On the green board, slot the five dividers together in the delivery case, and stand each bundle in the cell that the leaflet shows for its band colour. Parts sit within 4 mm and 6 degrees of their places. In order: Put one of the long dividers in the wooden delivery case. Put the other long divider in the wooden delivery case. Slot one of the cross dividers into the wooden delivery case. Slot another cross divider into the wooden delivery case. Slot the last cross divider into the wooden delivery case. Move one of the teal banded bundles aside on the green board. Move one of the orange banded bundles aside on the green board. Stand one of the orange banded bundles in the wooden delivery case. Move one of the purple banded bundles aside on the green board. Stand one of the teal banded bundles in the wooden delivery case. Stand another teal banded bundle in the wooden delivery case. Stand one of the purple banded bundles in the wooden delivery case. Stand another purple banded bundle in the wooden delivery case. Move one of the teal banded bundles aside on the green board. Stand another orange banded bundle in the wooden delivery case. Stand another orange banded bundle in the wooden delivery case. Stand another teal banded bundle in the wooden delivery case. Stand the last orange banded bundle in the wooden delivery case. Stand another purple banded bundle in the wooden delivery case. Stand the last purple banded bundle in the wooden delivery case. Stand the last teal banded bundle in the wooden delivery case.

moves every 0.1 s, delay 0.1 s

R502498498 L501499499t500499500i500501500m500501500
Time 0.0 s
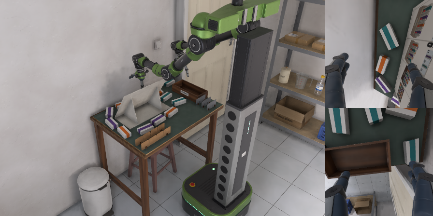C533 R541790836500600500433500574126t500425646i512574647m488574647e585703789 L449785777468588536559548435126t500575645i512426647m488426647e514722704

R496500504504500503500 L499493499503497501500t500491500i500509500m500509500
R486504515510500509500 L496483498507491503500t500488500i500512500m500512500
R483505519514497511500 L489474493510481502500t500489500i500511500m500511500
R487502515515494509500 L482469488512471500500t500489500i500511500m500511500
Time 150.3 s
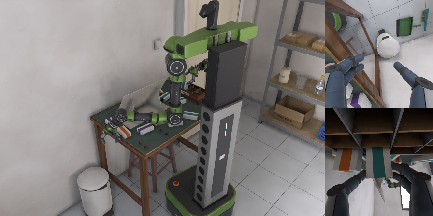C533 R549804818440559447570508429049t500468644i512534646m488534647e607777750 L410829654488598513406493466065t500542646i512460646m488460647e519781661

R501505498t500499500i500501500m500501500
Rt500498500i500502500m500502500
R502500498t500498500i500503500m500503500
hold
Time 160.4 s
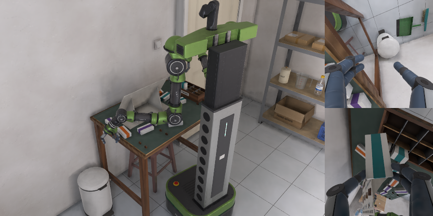C533 R539780831457586474585530457049t500468644i512533646m488533646e600771763 L410829654488598513406493466065t500542646i512460646m488460647e519781661

R510519526462517501500
R509523517465514500500
R507524510471511499500
R505517504481507499500
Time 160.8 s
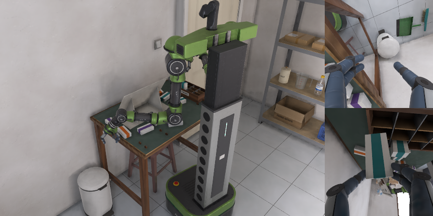C533 R542786838449569449575506434049t500468644i512533646m488533646e601766773 L410829654488598513406493466065t500542646i512460646m488460647e519781661

R503509501
hold
hold
hold
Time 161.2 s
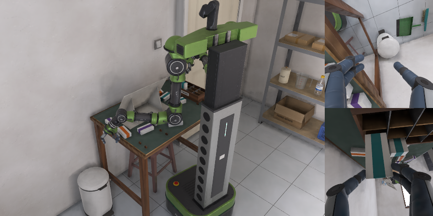C533 R542789839447563443572498430049t500468644i512533646m488533646e601765775 L410829654488598513406493466065t500542646i512460646m488460647e519781661

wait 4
R500499498
hold
hold
hold
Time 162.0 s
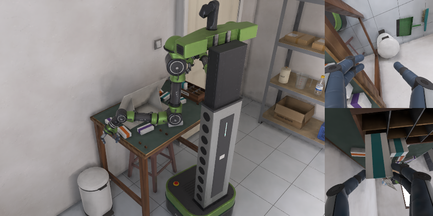C533 R542789839447563443572498430049t500468644i512533646m488533646e601766774 L410829654488598513406493466065t500542646i512460646m488460647e519781661

R500504499499500501500t500526492m500476493
R500509498498500503500
R500515498
R500520499
R500526499
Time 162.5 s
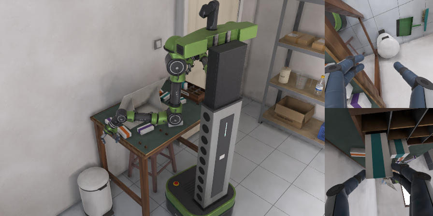C533 R542792839446561442572498430049t500467644i512533646m488533646e601766774 L410829654488598513406493466065t500542646i512460646m488460647e519781661

R501530499
R501529499
R501524500
R500519500
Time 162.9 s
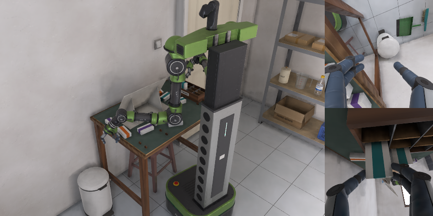C533 R542802839445560442572498431049t500467644i512533646m488533646e601766774 L410829654488598513406493466065t500542646i512460646m488460647e519781661

R500516500t500520496i500482496m500482496
R500510499500500500500t500507499i500494499m500494499
Rt500499500i500501500m500501500
R501501499t500498500i500502500m500502500
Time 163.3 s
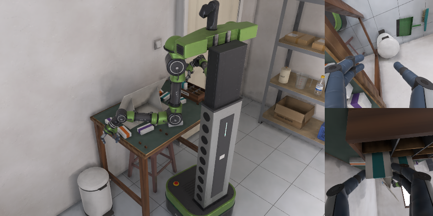C533 R542807839445560442572498431050t500466645i512534646m488534646e601766774 L410829654488598513406493466065t500542646i512460646m488460647e519781661

Rt500497500i500503500m500503500
Rt500497500i500503500m500503500
Ri500503500
Rt500498500
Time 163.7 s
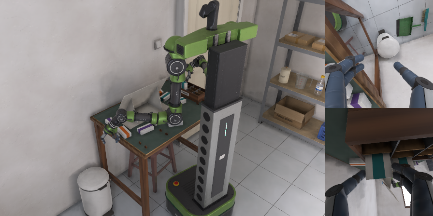C533 R542807839445560442572498430057t500463645i512537646m488537646e601766774 L410829654488598513406493466065t500542646i512460646m488460647e519781661

Rt500498500
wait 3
R501492500
R501485500
R502479501
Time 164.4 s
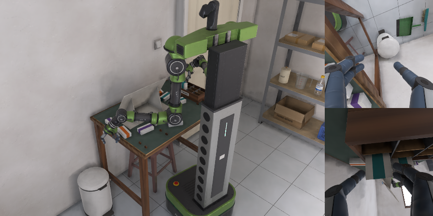C533 R542807839445560442572498430060t500461645i512538646m488538646e601766774 L410829654488598513406493466065t500542646i512460646m488460647e519781661

R502476501t500496500i500504500m500504500
R504472501502497502500t500495500m500505500
R505468497505494503500
R503469482511487507500
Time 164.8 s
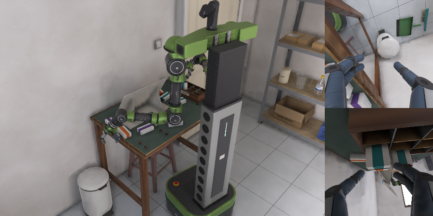C533 R543798839446561442573499431066t500458645i512541646m488541646e601765775 L410829654488598513406493466065t500542646i512460646m488460647e519781661

R499473464516481510500
R495483445521476513500
R492490433523473514500
R491498426524472515500
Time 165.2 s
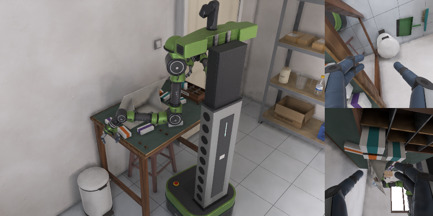C533 R543791831450565443583516446069t500456645i512542646m488542646e602769769 L410829654488598513406493466065t500542646i512460646m488460647e519781661

R490502423525471515500
R490505422525471516500
R491507422525471516500
R492509422524471516500
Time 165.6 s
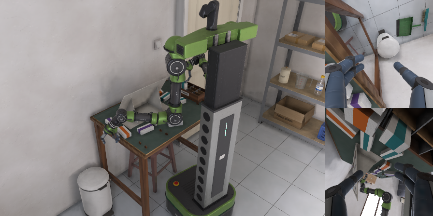C533 R539791803457574449589543487069t500456645i512542646m488542646e603778747 L410829654488598513406493466065t500542646i512460646m488460647e519781661

R492510422524471515500
R493511422524471515500
R493511423525470516500
R495512424525470516500
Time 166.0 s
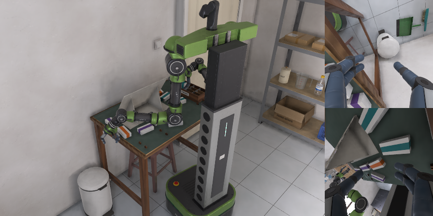C533 R537795778459581457578555529069t500456645i512542646m488542646e608781729 L410829654488598513406493466065t500542646i512460646m488460647e519781661

R496512425525470516500
R497513426525470516500
R497514427525470516500
R499515429525470516500
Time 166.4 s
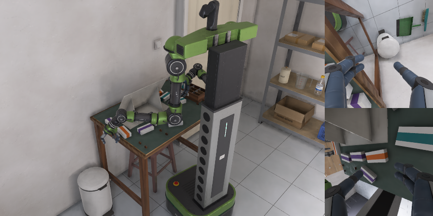C533 R535799754457585468552552567069t500456645i512542646m488542646e618780714 L410829654488598513406493466065t500542646i512460646m488460647e519781661

R500516431525470516500
R501517434525470516500
R502518437525471515500
R503520441524471515500
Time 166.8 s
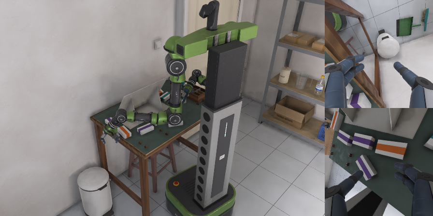C533 R534804732452585477517535592069t500456645i512542646m488542646e632777707 L410829654488598513406493466065t500542646i512460646m488460647e519781661

R504522446524472515500
R504526456521474514500
R504528467519478512500
R503522480512485508500
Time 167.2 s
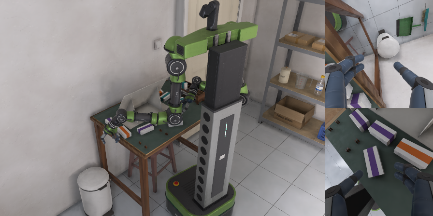C533 R535811716444581484485509598069t500456645i512542646m488542646e644774712 L410829654488598513406493466065t500542646i512460646m488460647e519781661

hold
R501505497502497501500
hold
hold
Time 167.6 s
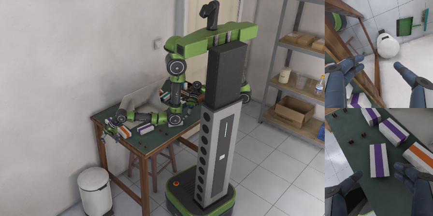C533 R535816712442580485475500597069t500456645i512542646m488542646e646773713 L410829654488598513406493466065t500542646i512460646m488460647e519781661

hold
R499509499
R498518499
R498525499
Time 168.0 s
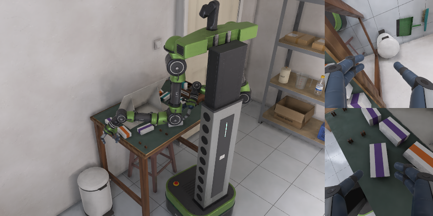C533 R535817712442580485475500597069t500456645i512542646m488542646e646773713 L410829654488598513406493466065t500542646i512460646m488460647e519781661

R499527500
R500525500
R500520500t500505500i500496500m500496500
R500512500i500495500m500495500
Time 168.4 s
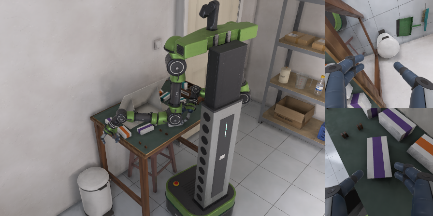C533 R534826712442580484475500597069t500456645i512542646m488542646e645774714 L410829654488598513406493466065t500542646i512460646m488460647e519781661

R500506500t500505500m500495500
R501502500t500505500i500495500m500495500
Rt500505500i500495500m500495500
Ri500495500m500495500
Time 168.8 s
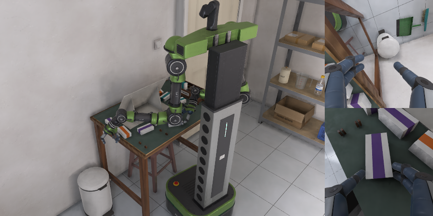C533 R534828712442580485475500597055t500464645i512536646m488536646e644774714 L410829654488598513406493466065t500542646i512460646m488460647e519781661

Rt500504500i500495500m500495500
Rt500500501i500500501m500500501
Rt500510499i500493499m500493499
Rt500521495i500485497m500485497
Rt500529490i500478494m500478494
Rt500527491i500478494m500478494
Rt500527491i500476494m500476494
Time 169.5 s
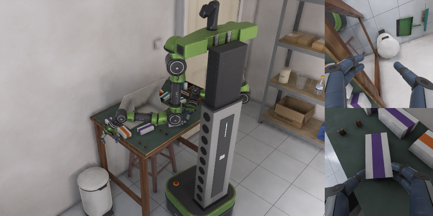C533 R534828712442580485475500597049t500467645i512534647m488534647e644774714 L410829654488598513406493466065t500542646i512460646m488460647e519781661

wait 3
R500498500
R500490500
R501480500
R502471504501503500500
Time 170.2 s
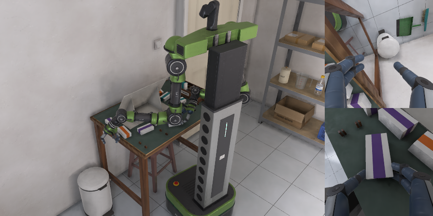C533 R534826712442580485475500597049t500468644i512534647m488534647e644774714 L410829654488598513406493466065t500542646i512460646m488460647e519781661

R505465511502506500500
R509462526502514498500
R513460541502522497500
R516461554502530495500
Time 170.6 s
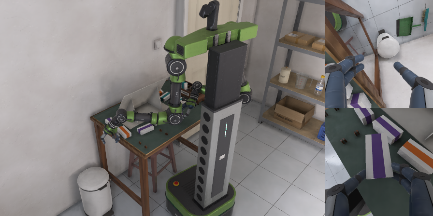C533 R536814719442581493487499599049t500468644i512534647m488534647e647772710 L410829654488598513406493466065t500542646i512460646m488460647e519781661

R516463561501534493500
R516466565500537492500
R516467567499538492500
R515469569499539492500
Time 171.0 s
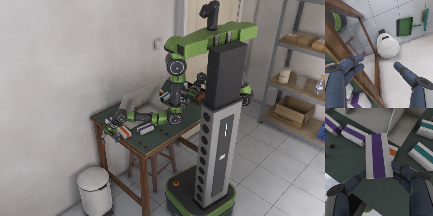C533 R541802740451586515526498597049t500468644i512534647m488534647e643772701 L410829654488598513406493466065t500542646i512460646m488460647e519781661

R514470569497540493500
R513472569496541493500
R513473568494541494500
R512474566492541494500
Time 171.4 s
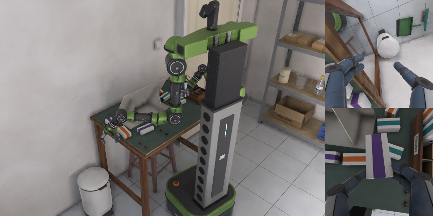C533 R545794760466590528561498580049t500468644i512534647m488534647e634775701 L410829654488598513406493466065t500542646i512460646m488460647e519781661

R511476564490541495500
R510478562488541496500
R509480559486541497500
R509482556483541498500
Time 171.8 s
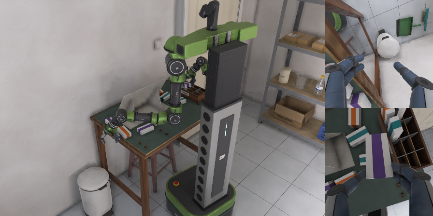C533 R550786783486595527592502539049t500468644i512534647m488534647e616780716 L410829654488598513406493466065t500542646i512460646m488460647e519781661

R508484553482541498500
R508486550480540499500
R508488547478539501500
R508490544476537502500
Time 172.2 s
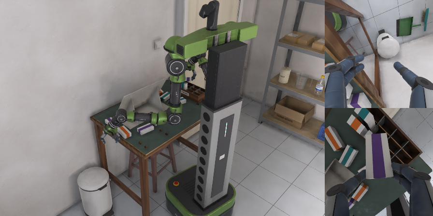C533 R552782800496600508600505493049t500468644i512534647m488534647e605780735 L410829654488598513406493466065t500542646i512460646m488460647e519781661

R508492543475536503500
R508495541473534505500
R508497539471532507500
R508501537470529511500
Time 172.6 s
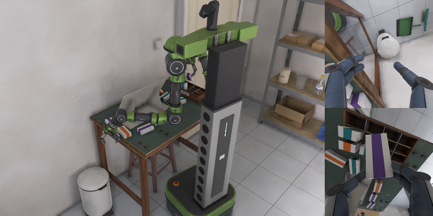C533 R554780813489597479589501455049t500468644i512534647m488534647e601776751 L410829654488598513406493466065t500542646i512460646m488460647e519781661

R508505535469525515500
R508511530471519520500
R508516525474514525500
R507520517479509526500
